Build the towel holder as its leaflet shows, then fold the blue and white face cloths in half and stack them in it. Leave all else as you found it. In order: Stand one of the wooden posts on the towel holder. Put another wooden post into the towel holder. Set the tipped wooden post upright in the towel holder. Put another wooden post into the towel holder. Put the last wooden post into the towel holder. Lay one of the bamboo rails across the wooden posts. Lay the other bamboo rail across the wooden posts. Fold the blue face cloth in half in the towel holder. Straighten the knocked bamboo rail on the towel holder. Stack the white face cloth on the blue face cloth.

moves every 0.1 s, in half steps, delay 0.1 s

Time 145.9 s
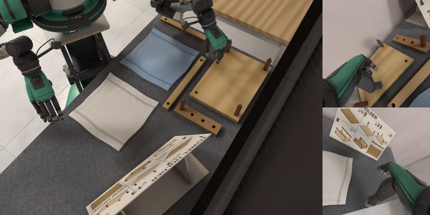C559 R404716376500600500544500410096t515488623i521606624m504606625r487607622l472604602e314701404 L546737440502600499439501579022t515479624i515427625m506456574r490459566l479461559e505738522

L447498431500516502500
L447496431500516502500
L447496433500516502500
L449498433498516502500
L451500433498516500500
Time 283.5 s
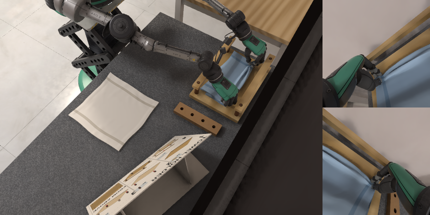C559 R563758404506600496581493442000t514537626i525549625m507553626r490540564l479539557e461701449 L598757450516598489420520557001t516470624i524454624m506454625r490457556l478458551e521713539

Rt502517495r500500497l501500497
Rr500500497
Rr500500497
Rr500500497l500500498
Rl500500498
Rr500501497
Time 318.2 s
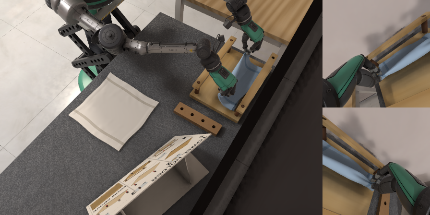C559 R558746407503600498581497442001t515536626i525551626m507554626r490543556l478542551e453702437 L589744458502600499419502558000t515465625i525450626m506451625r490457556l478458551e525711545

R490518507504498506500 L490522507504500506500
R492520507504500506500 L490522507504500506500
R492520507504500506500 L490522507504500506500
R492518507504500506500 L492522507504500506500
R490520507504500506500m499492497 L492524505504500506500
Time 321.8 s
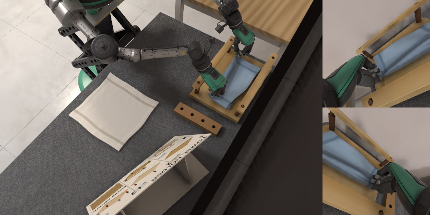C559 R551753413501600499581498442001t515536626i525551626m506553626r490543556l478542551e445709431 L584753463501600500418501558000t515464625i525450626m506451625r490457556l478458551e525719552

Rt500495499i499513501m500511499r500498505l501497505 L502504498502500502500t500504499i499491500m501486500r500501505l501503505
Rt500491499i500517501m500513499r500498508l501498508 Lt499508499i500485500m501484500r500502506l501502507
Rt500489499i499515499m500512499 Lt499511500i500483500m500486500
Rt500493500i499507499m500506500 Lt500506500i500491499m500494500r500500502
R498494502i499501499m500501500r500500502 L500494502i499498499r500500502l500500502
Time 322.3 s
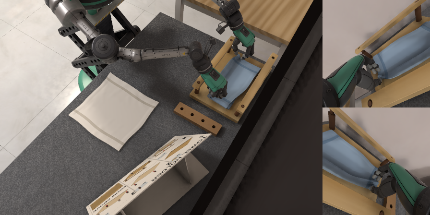C559 R551754413500600500581500442026t515527624i524568625m506568625r490541564l479539559e445709432 L584753462500600501418500558024t515472624i524432626m506433625r490459563l479461558e524718551

R496488502e495492492 L500488500r500500502
R494480502t500501500e493488490 L500480500i500501500r500500502
R494476502i500499500 L498476500r500500502
R496484502 L498482502
R498494502 Lr500501501
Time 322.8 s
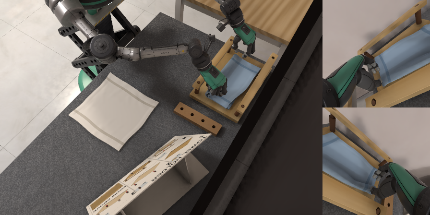C559 R550750413500600500581499442025t515527624i523567625m506567625r490541565l479539559e444707430 L584749462500600501418500558023t515472624i524434625m506434625r490459565l478461560e525717551

hold
hold
hold
L504488498498500498500
L510478493498500496500
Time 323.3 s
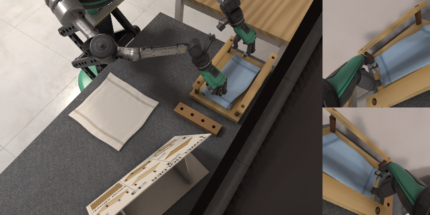C559 R550750413500600500581500442025t515527624i523567625m506567625r490541565l479539559e444707430 L584749462500600500418500558023t515472624i524434625m506434625r490460566l478461560e525716551

L515470489496500494500
L517468485493500492500
L521466483491500489500
L521468483491500487500
L513480489
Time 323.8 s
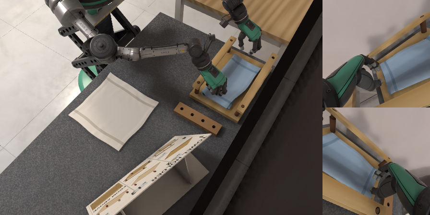C559 R550750413500600500581500442025t515527624i523567625m506567625r490541565l479539559e444707430 L589741458508600494419510558023t515472624i524434625m506434625r490460566l478461560e526713548

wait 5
L498500500
hold
hold
hold
L510496493496500494500t500506500i500494500m500494500
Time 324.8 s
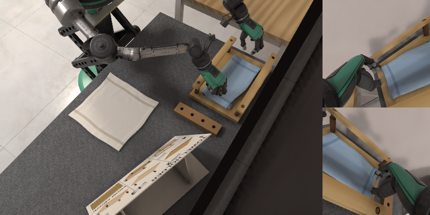C559 R550750413500600500581500442025t515527624i523567625m506567625r490541565l479539559e444707430 L590740458509599494419511557023t515472624i524434625m506434625r490460566l478461560e526713548

L519492487493500490500t500512500i500488500m500489500
L525490482491500491500t500516500i500484500m500484500
L525488480491500489500t500518500i500482500m500482500
L527492480491500489500t500518500i500482500m500482500
L527498480493500488500t500519500i500484500m500482500
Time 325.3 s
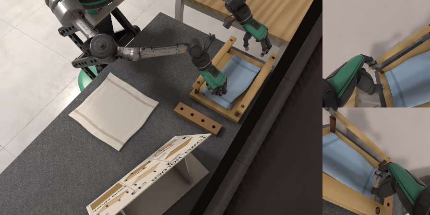C559 R550750413500600500581500442025t515527624i523567625m506567625r490541565l479539559e444707430 L596738453518598487420522556066t515493625i524412626m507412625r490460566l478461560e525712545

L527502480493500488500t500518499i500483499m500482500
L527506480493500490500t500513498i500488499m500487500
L525508482493500492500
L521508485493500492500
L517508487495500492500
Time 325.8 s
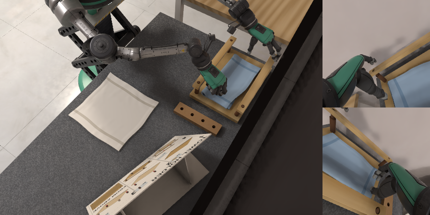C559 R550750413500600500581500442025t515527624i523567625m506567625r490541565l479539559e444707430 L603740448525595482423531555096t515512623i524394624m507394625r490460566l478461560e523709539

L511504491
L506502496498500498500
L502500500
hold
hold
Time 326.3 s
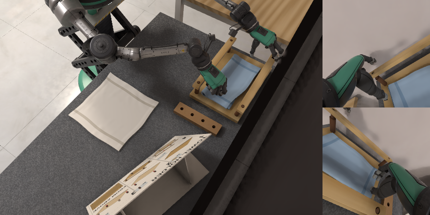C559 R550750413500600500581500442025t515527624i523567625m506567625r490541565l479539559e444707430 L605740447527594481423534555096t515512623i524394624m507394625r490460566l478461560e522708538

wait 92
L500506500
L502512500
L502518500
L500518498
L498518500
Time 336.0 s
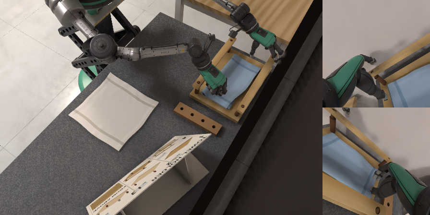C559 R550750413500600500581500442025t515527624i523567625m506567625r490541565l479539559e444707430 L606743447527594481423533555096t515512623i524394624m507394625r490460566l478461560e522709537

L500518502
L500514502
L498512502
L496506502
L496504506
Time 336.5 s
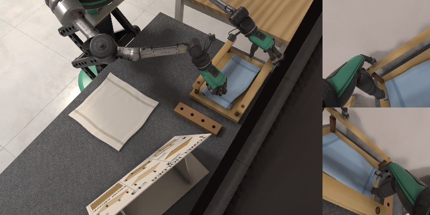C559 R550750413500600500581500442025t515527624i523567625m506567625r490541565l479539559e444707430 L605747447527594481423534555096t515512623i524394624m507394625r490460566l478461560e521711537

L494500506
L494498504
L494498504
L494500504e507504516
L494500504e507504514
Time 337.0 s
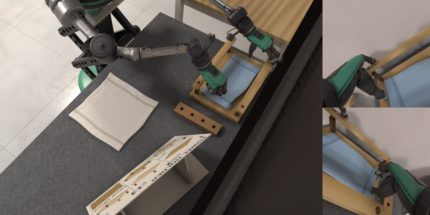C559 R550750413500600500581500442025t515527624i523567625m506567625r490541565l479539559e444707430 L604748448527594481423534555096t515512623i524394624m507394625r490460566l478461560e522713540

L494498502e503502510
hold
hold
hold
hold
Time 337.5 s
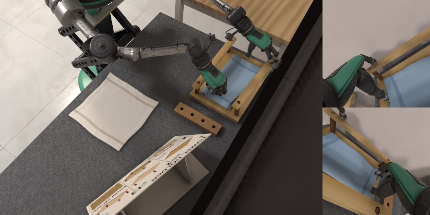C559 R550750413500600500581500442025t515527624i523567625m506567625r490541565l479539559e444707430 L603747449527594481423534555096t515512623i524394624m507393625r490460566l478461560e523713541

hold
hold
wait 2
Lm499501500
hold
hold
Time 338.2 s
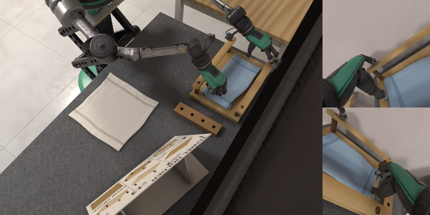C559 R550750413500600500581500442025t515527624i523567625m506567625r490541565l479539559e444707430 L603747449527594481423534555096t515512623i524394624m506394625r490460566l478461560e523713541

hold
hold
hold
Lm501500500
hold
Lm501500501
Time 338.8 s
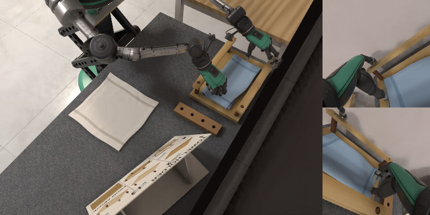C559 R550750413500600500581500442025t515527624i523567625m506567625r490541565l479539559e444707430 L603747449527594481423534555096t515512623i524394624m506394625r490460566l478461560e523713541

hold
hold
Lm500501500
hold
hold
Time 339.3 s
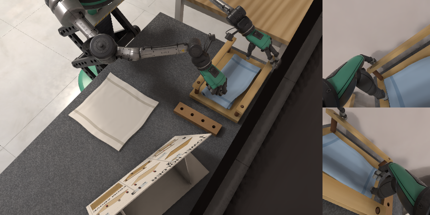C559 R550750413500600500581500442025t515527624i523567625m506567625r490541565l479539559e444707430 L603747449527594481423534555096t515512623i524394624m507393626r490460566l478461560e523713541

hold
hold
hold
hold
hold
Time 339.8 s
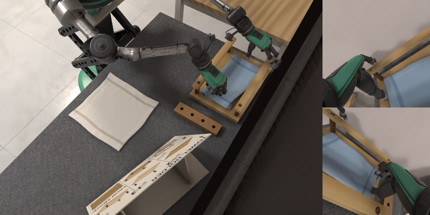C559 R550750413500600500581500442025t515527624i523567625m506567625r490541565l479539559e444707430 L603747449527594481423534555096t515512623i524394624m507394626r490460566l478461560e523713541

hold
hold
hold
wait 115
L500492504
L501488508
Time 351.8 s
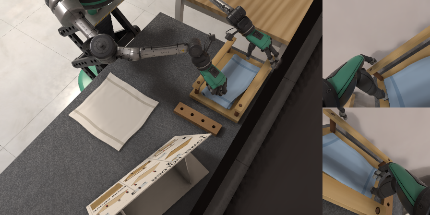C559 R550750413500600500581500442025t515527624i523567625m506567625r490541565l479539559e444707430 L603747449527594481423534555096t515512623i524394624m507394626r490460566l478461560e523713542

L499486514
L495490518
L494494523
L494498523
L496502522
